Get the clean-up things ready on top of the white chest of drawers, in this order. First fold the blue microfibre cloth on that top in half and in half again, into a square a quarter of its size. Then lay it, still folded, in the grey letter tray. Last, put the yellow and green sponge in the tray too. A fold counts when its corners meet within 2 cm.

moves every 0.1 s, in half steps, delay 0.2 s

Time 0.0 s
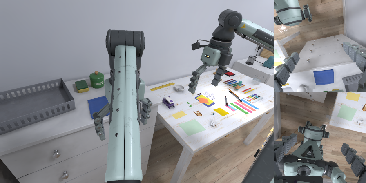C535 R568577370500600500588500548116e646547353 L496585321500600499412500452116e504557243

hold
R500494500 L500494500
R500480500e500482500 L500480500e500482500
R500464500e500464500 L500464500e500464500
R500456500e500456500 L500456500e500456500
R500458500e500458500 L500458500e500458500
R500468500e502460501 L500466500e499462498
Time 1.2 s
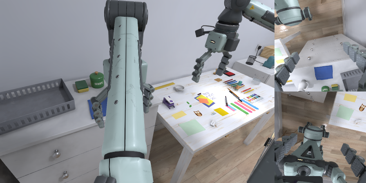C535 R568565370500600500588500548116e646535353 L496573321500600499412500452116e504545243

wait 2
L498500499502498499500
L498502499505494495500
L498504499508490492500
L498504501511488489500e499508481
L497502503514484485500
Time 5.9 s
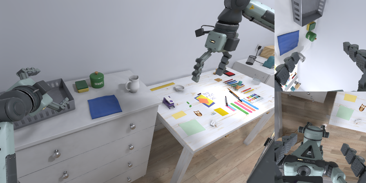C535 R568565370500600500588500548116e646535353 L430578353490543589428435523116e467608242

L526542464461494454500
L531542479456492457500
L536544506452492462500
L537542533455490473500
L534536551461488485500
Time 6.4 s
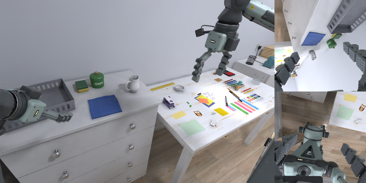C535 R568565370500600500588500548116e646535353 L437590343511573567407484533116e465603253

L530528558467488493500
L526524557471490498500e506470568
L525522554475490501500e509470558
L524518550480490505500
L523514546482490505500
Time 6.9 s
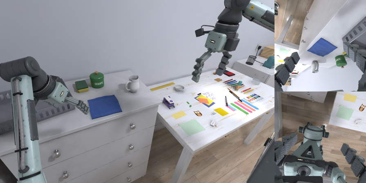C535 R568565370500600500588500548116e646535353 L445599357515590541403505524116e466595273

L522514539484490506500
L520510534488492507500
L517508529488494505500
L514508525490494506500
L511506520492494506500
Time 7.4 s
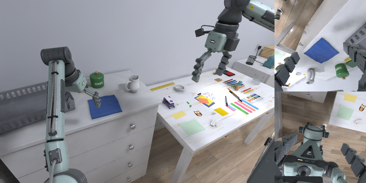C535 R568565370500600500588500548116e646534353 L451603368507596527401503515116e468591286

L510504515495494505500e508488515
L507502512495496503500
L504502507
hold
L502500501
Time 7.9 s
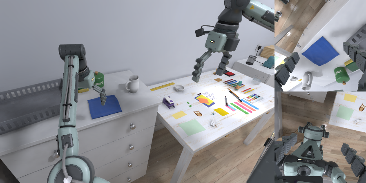C535 R568565370500600500588500548116e646535353 L454604373502598521401500510116e470589290

hold
hold
hold
R476514506503496503460 L500500500500500500460
R451528514507492506460 L500500500500500500460
R428538522509488506460 L498502499500500500460
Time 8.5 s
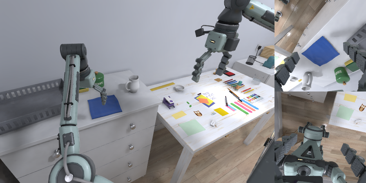C535 R568565370499600500587500549116e645535354 L454604373502598521401500510116e471589290

R414544526510486509500e449508511
R408548525511484511500e448510509
R408548525511484511460e449512511
R410548527511486511460e447516512
R408548527513486512460e447518512 L499500502500500500460
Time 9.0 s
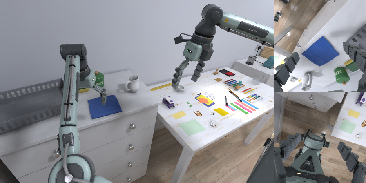C535 R546577376492599508580502559089e630538357 L454604373502598521401500510116e470589290

R408548527513484512460e447522512 L499500502500500500460
R408548527511484511460e445524510 L500500500500500500460
R410548527511484511460 L500500500500500500460
R408548527513484512500 L500500500500500500465
R408548527513484514500
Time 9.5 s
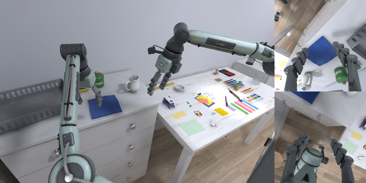C535 R521590383481597517571502571051e614545360 L454604373502598521401500510058e470589290

R410548525511486513500 L500502500
R416552527509488511500 L500514506
R424560527510490509500 L503528513
R441568525507492506500e459548520 L502548523
R458568524 L502560530
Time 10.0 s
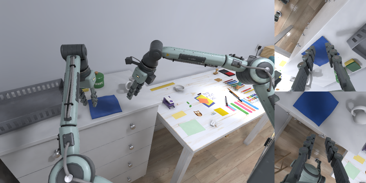C535 R496604390469593523560501580030e597557363 L454606374502598521401500510030e470591291

R472556519 L503554528
R484538512 L503538519
R495518505 L502518509
hold
L500500500
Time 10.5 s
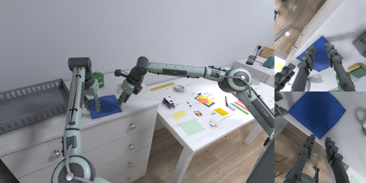C535 R488619395467592523558500581030e592565366 L455619380502598521401500510030e469596292

R500500500
R498504501 L500504500
R491520504500498500500 L501520504500498500500
R483538508500496500500 L501538511500496500500
R479548509500496500500e485538519 L499546512500496500500
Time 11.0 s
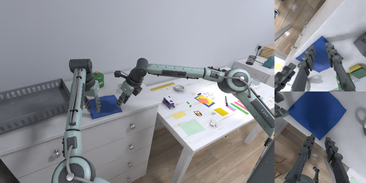C535 R487621395467591523558500581030e591566367 L455621381502598521400500509030e469597293

R483544508e488540522 L499544510500496500500
R491532504500498500500 L500532506
R498520501 L500522500
R500510500 L498510499
Le501494498
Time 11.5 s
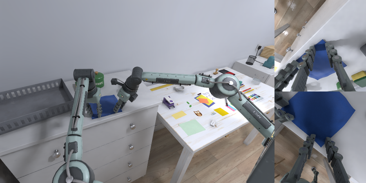C535 R483631397467592523556500583030e588574371 L455631383501598521400500507030e468601292

R500506500500500500500 L500502500
hold
hold
L499506502
L500508500
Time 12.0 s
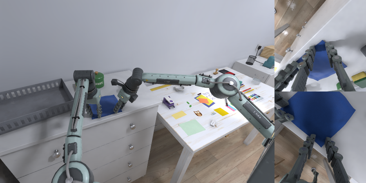C535 R483631397466591523556500583030e588574371 L455631383501598521400500507030e468601291

L500506500
hold
hold
R497504495500500500490 L506506502498500499490
R494504490500500500490 L510506501498500499490
R493504488498500499490 L513506499500500500490
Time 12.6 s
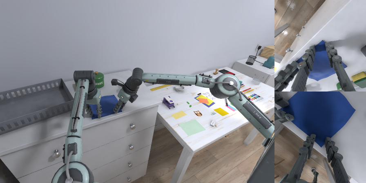C535 R483631397466591523556500583030e588574371 L455632383501598521400500507030e468601291

R492504490 L509506498
R495506495500500500490 L504506499
R499504498500500500490 L502506501499500498490
R498504499498500499490 L501506502499500498490
R498504499498500499491 L501506502498500499490
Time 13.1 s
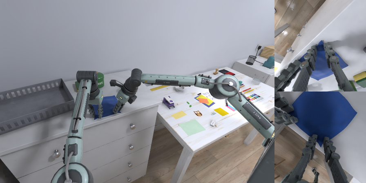C535 R482631395466591523556500583020e587574370 L457632383501598521400499507021e468601291

R498504499500500500495 L502506501500500500490
R500504500500500500495 L500504500500500500493
L498504499501500498495
L500504500498500499495
L500504500498500499495
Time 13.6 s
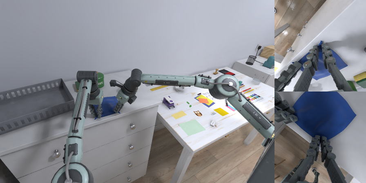C535 R482631394466591523556500583003e587574370 L458632383501598521400500507011e468601291

hold
hold
hold
R496480505 L496480505
R494456509 L497454510500500500490
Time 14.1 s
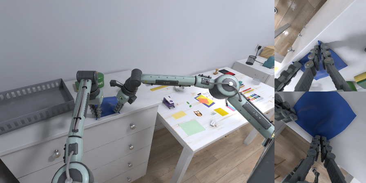C535 R482631394466591523556500583003e587574370 L458632383502598521400500506005e468601291

R496434507502498501500 L502430509
R501422502 L507418504
R509412498503498503500 L511410497499496502500e520450518
R512410493503496505500 L513406491e521448514
R517406490505494505500 L516404486500496500500e523450515
